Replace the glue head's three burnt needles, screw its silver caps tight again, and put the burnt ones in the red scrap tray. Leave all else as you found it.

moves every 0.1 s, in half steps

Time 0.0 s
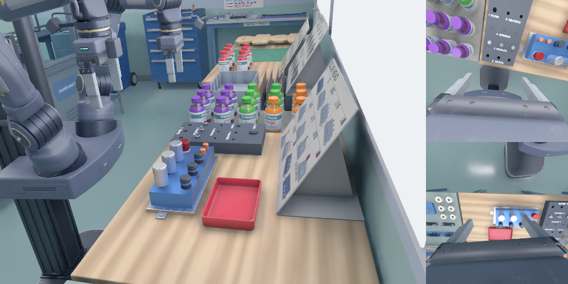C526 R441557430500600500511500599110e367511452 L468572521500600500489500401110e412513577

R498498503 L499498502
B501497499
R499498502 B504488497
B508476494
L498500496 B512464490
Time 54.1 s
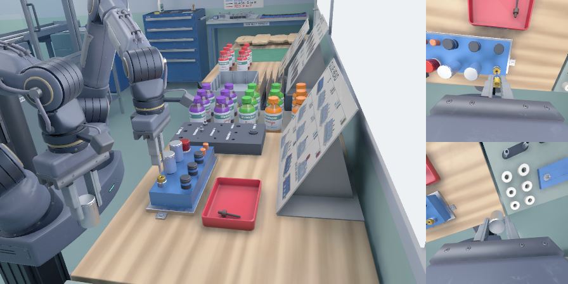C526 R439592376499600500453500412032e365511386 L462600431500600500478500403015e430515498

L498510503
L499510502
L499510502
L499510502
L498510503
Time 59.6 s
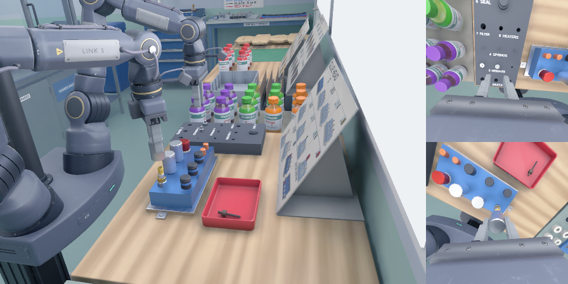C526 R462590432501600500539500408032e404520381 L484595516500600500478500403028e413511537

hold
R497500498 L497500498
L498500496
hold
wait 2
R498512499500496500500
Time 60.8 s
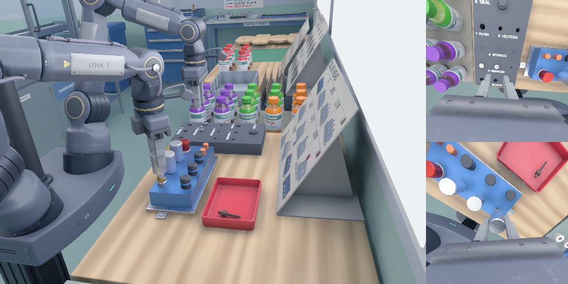C526 R462600432500600500547500412032e407522380 L484595516500600500478500403028e413511537

R498528499500492500500
R497524500500492500500
R499516502
R499510502501496498500
R497506500
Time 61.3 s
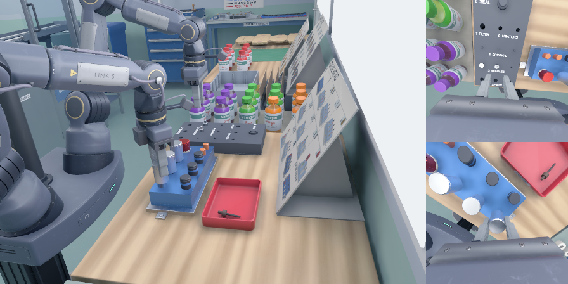C526 R462606432500600500552500415032e409524379 L484595516500600500478500403028e413511537

hold
hold
R498498499500538500500
R498500499500578500500
R498500499500606500500
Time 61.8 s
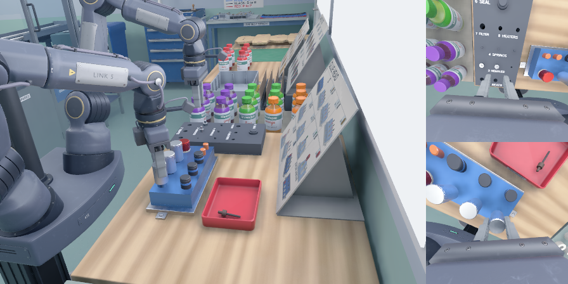C526 R462607432500600500528500404032e408522381 L484595516500600500478500403028e413511537

R498500499500610500500
R498500499500616500500
R498500499500614500500
R498500499500616500500
R498500499500614500500
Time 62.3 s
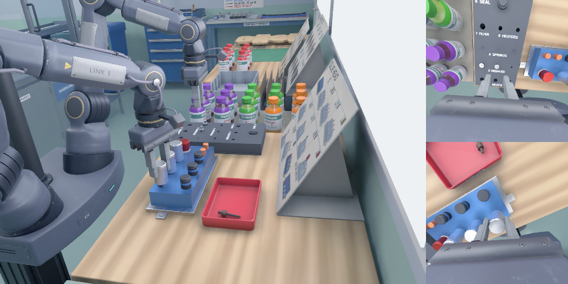C526 R462607432500600500433500426032e405518386 L484595516500600500478500403028e413511537

R498500499500616500500
R498500499500616500500
R498500499500616500500
R498500499500616500500
R498500499500616500500
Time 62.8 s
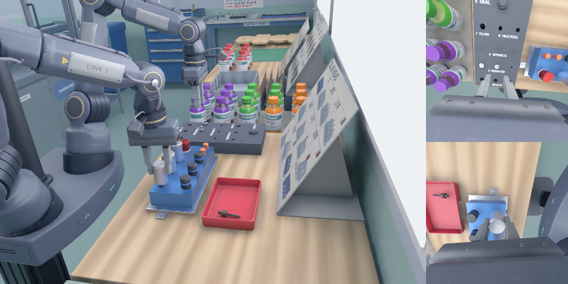C526 R462607432500600500402500521032e403515392 L484595516500600500478500403028e413511537

R498500499500616500500
R498500499500616500500
R498500499500614500500
R498500499500616500500
R498500499500614500500
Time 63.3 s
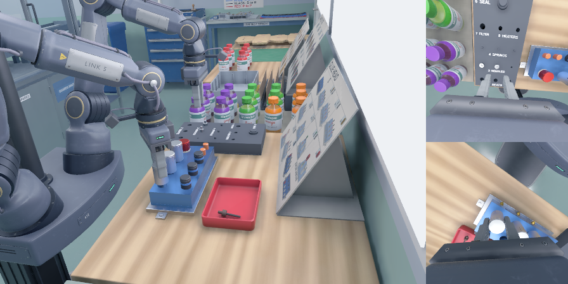C526 R462607432500600500469500595032e401513397 L484595516500600500478500403028e413511537

R498500499500614500500
R498500499500614500500
R498500499500614500500
R498500499500614500500
R498500499500616500500
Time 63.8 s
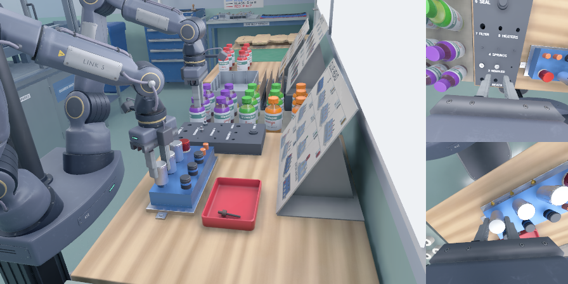C526 R462607432500600500567500575032e400511403 L484595516500600500478500403028e413511537

R498500499500614500500
R498500499500618500500
R498500499500616500500
R498500499500614500500
R498500499500612500500
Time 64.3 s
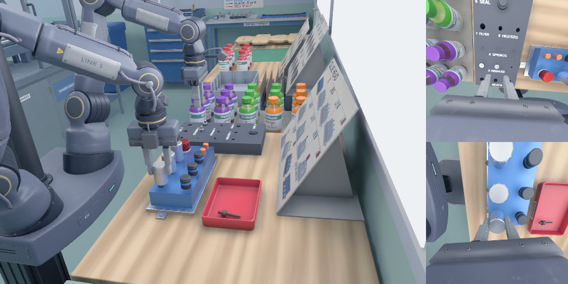C526 R462607432500600500598500481032e398510409 L484595516500600500478500403028e413511537

R498500499500616500500
R498500499500610500500
R498500499500594500500
R498500499500568500511
R498500499500538500500
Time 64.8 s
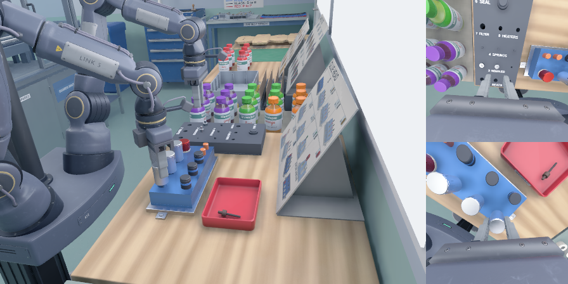C526 R462607432500600500548500412032e396509416 L484595516500600500478500403028e413511537

hold
hold
hold
R497498500500500500500
R497498500500494500500
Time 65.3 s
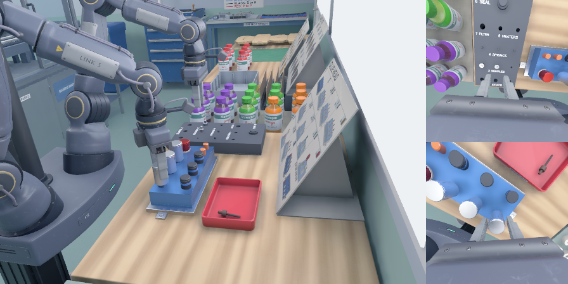C526 R462607432500600500542500409043e396509416 L484595516500600500478500403028e413511537

R497498500500462500500
R498500499500424500500
R498498499500400500500
R498498499500390500500
R497498500500388500500
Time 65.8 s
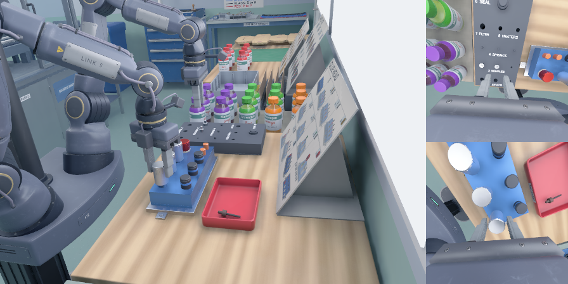C526 R463607432500600500589500455043e398510411 L484595516500600500478500403028e413511537

R497500500500386500500
R497500500500386500500
R498498499500384500500
R498498499500384500500
R498498499500384500500
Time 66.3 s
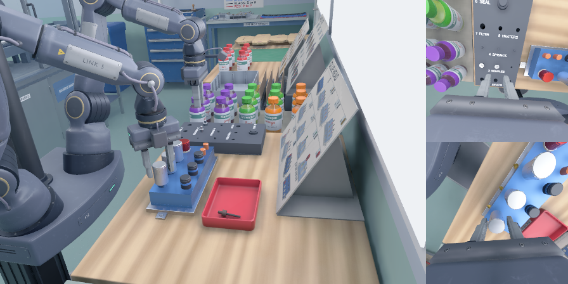C526 R463607432500600499584500554043e399511405 L484595516500600500478500403028e413511537

R497500500502384501500
R497500500502386501500
R498500499500386500500
R498498499500384500500
R497498500500384500500
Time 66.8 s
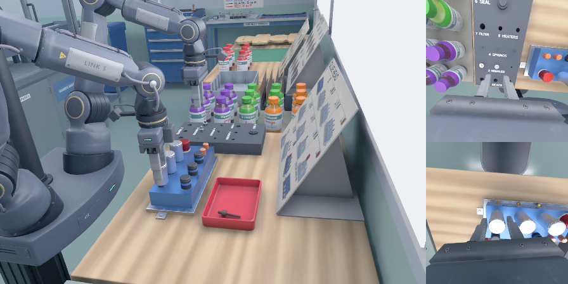C526 R463607432500600500496500600043e401513399 L484595516500600500478500403028e413511537

R497498500500384500500
R496500499500384500500
R498500499500384500500
R498500499500386500500
R498498499500384500500
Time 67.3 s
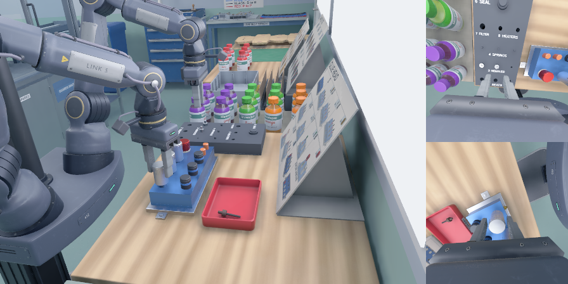C526 R462607432500600500411500546043e403515393 L484595516500600500478500403028e413511537

R497498500500386500500
R498498499500384500500
R498500499500382500500
R498500499500384500500
R497500500500384500500
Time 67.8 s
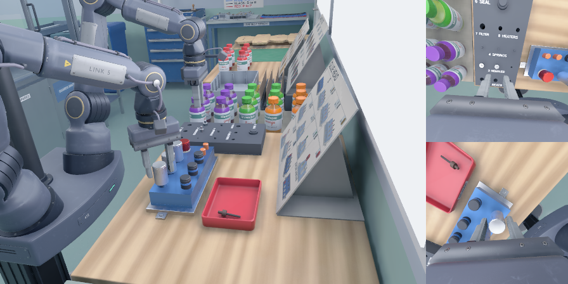C526 R462607431500600500416500447043e405517388 L484595516500600500478500403028e413511537

R497498500500386500500
R497498500500386500500
R498500499500386500500
R498500499500386500500
R498500499500390500500
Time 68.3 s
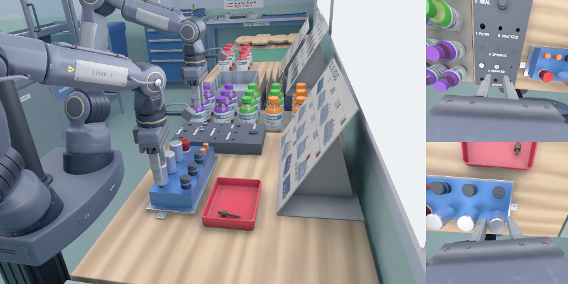C526 R462607431500600499504499400043e408521383 L484595516500600500478500403028e413511537

R497498500500408500500
R497498500502432501500
R499498502502462501500
hold
hold
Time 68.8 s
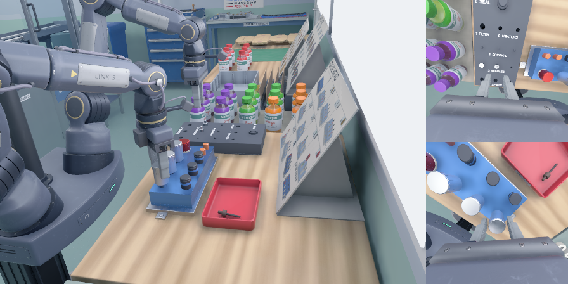C526 R462607432500600500553500415043e410524380 L484595516500600500478500403028e413511537

hold
R498500499501500498460
R498500499500500497460
R497498500498500499460
R497498500
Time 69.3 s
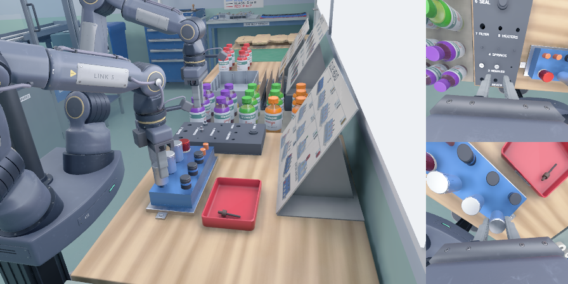C526 R462607432500600500553499415033e409523380 L484595516500600500478500403028e413511537

R498500499500500500466
hold
R497500500500522500500
R497500500500558500500
R497500500500590500500
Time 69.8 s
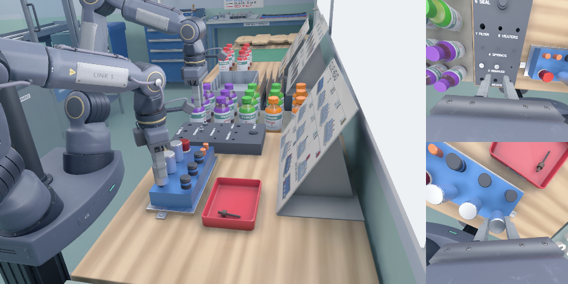C526 R462607432500600500529499404033e409522381 L484595516500600500478500403028e413511537

R497500500500608500500
R497500500500614500500
R497500500500614500500
R497500500500614500500
R498500499501616498500
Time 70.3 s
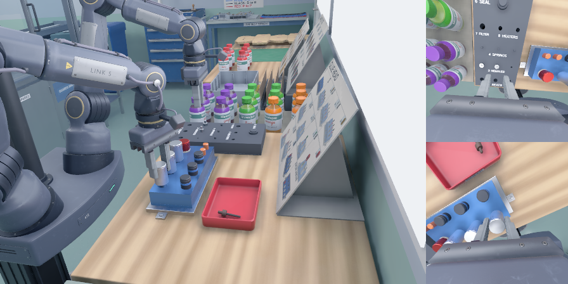C526 R462607432500600500432500426033e406518387 L484595516500600500478500403028e413511537

R498500499501614498500
R498500499500614500500
R498500499500614500500
R498500499500614497500
R498500499498616499500
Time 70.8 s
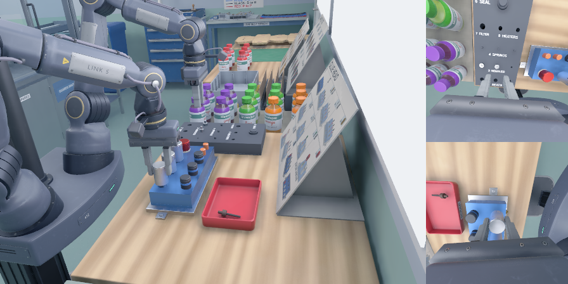C526 R462607432500600500402500520033e404515392 L484595516500600500478500403028e413511537

R498500499500616500500
R498500499498616499500
R498500499498614499500
R498500499498614499500
R498500499498614499500
